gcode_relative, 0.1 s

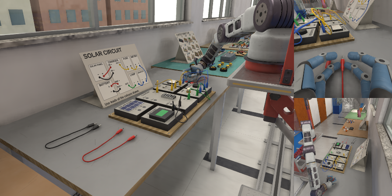R 665 -376 27, 26 88 -40, 96 -29 0, 22, tips 18 -20 130, 18 18 128, -18 10 144, -18 -14 145. Base. Camera 132 953 451, 50 -78 -37, -84 -54 -1

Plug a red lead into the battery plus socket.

G91 G1 X-1.1 Y-0.6 Z3.2
